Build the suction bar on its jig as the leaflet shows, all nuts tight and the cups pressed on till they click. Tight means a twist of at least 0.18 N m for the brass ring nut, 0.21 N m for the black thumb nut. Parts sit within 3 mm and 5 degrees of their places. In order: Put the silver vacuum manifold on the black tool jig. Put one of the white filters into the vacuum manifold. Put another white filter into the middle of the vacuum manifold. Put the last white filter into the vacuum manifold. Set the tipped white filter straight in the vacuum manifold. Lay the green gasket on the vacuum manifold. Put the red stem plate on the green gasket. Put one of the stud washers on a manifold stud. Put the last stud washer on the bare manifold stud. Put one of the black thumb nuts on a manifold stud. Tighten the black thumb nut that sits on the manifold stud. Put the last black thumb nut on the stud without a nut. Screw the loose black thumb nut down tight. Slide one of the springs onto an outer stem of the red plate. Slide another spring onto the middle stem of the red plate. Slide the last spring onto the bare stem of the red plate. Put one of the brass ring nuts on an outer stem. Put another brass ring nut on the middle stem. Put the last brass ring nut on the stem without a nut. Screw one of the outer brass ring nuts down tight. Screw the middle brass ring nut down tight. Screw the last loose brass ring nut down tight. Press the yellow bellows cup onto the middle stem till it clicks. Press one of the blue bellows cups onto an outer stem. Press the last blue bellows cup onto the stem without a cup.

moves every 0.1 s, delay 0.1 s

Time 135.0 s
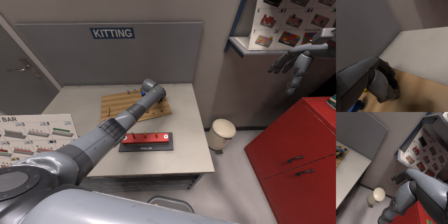C550 R590555336500600501517499598096t517487622i529606623m506607625r482607621e622526229 L483654414499600501468500405040t517481623i526425625m506425624r487460567e445594307 E510550

Lt500492500i499508500m500508500
Lt500488500i499512500m500512500
Lt500491500i499508500m500508500
Lt501490498i500504499m500504499r500500499
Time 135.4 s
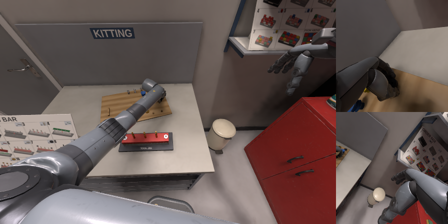C550 R590555336500600501517499598096t517487622i529606623m506607625r482607621e623526230 L483654414499600501468500405024t517474624i525434625m506434625r487460567e445594307 E510550

Lt502476492i499510497m500510496r500500497
Lt504463484i499517494m500517492
Lt504463483i498520493m500518491r500500497
Lt505464483i498521492m500520491r500500497
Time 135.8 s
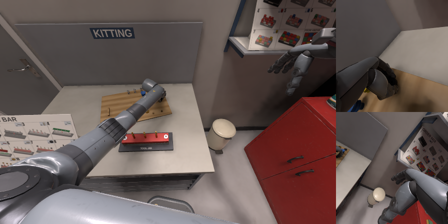C550 R590555336500600501517499598096t517487622i529606623m506607625r482607621e622526229 L483654414499600501468500405017t517469622i525435624m506435624r487460564e445594307 E510550

Lt505466484r500500497
Lt505468486i498519493m500518492r500500497
Lt504470488i499517494m500517493r500500497
Lt504473489i499516495m500514494
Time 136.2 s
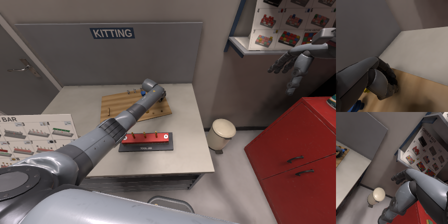C550 R590555336500600501517499598096t517487622i529606623m506607625r482607621e622526229 L483654414499600501468500405017t517469623i525435624m506436624r487460560e445594307 E510550

L500500500t503477491i499514495m500513494r500499498
L500497500t503478492i499513496m500513495r500499498
L500492500t502479493m500512495
L500486500t502479493i499512496r500499499
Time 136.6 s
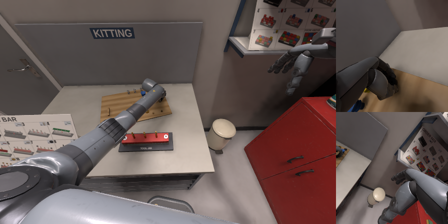C550 R590555336500600501517499598096t517487622i529606623m506607625r482607621e622526229 L483653414499600501468500405018t517470623i525435624m506436624r487459557e445594307 E510550

L500483499
L501484493500498500500r500499499
L502486485500495500500t502477492i499513496
L503485473499492500500t502475491m500513495
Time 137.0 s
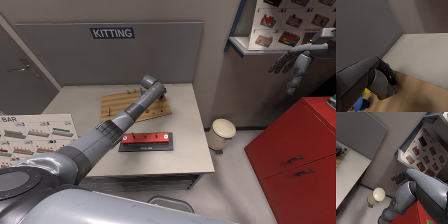C550 R590555336500600501517499598096t517487622i529606623m506607625r482607621e623526229 L484646410499600501472501404018t517470623i525435624m506436624r486458556e441597304 E510550

L505481463499490500500i499514496
L506482456500489500500
L507484452500489500500t503475491
L507487451499489500500
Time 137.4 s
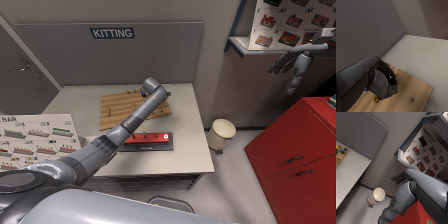C550 R590555336499600501517499598096t517487622i529606623m506607625r482607621e623526229 L486640395499600501485501401018t516470623i525436624m506436624r486458556e437605296 E510550

L508489451499489501500t503477492i499513496m500512495
L508491450499489501500
L508493450499489500500e501514473
L508494450499488500500t503478493i499512496m500511495
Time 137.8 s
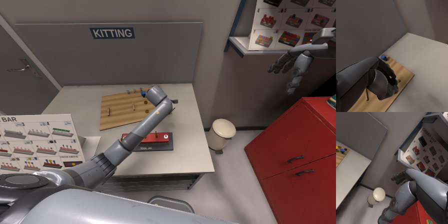C550 R590555336499600501517499598096t517487622i529606623m506607625r482607621e622526229 L489635373499600501502501400018t517470623i525435624m506436624r486458556e436614282 E510550

L508496449499488500500
L508498449499489501500t502479493e499508477
L508499449499489501500e494505482
L507502452499488500500e499505480
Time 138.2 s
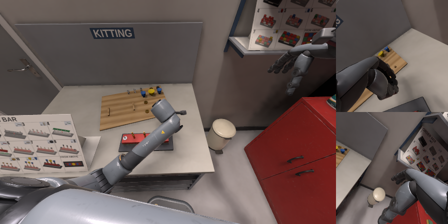C550 R590555336499600501517499598096t517487622i529606623m506607625r482607621e622526230 L492633352499600502519502402018t517471623i525436624m506436624r486458556e436619270 E510550

L507504455498489500500e505506478
L506505464498491500500t502477492
L505505475499493501500
L503504488
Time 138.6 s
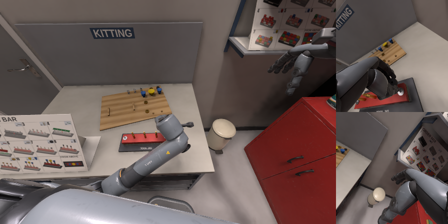C550 R590555336500600501517499598096t517487622i529606623m506607625r482607621e622526230 L495634333499600501535501406018t517470623i525436624m506436624r486458556e437621260 E510550

L501501497499499500500
hold
hold
hold
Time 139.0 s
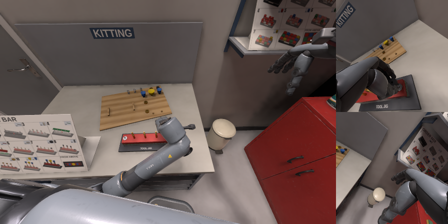C550 R590555336500600501517499598096t517487622i529606623m506607625r482607621e623526229 L495635332499600500536500407018t517470623i525436624m506436624r486458556e438621259 E510550

hold
hold
hold
L500505499501500500500
L500510498
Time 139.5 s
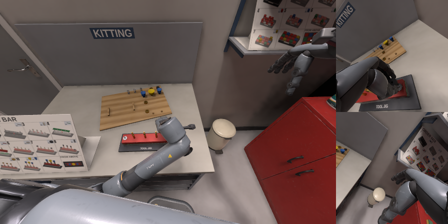C550 R590555336500600501517499598096t517487622i529606623m506607625r482607621e622526229 L495635332499600500536500407018t517470623i525436624m506436624r486458556e438621259 E510550

L501509498
L501506499
L500503501
hold
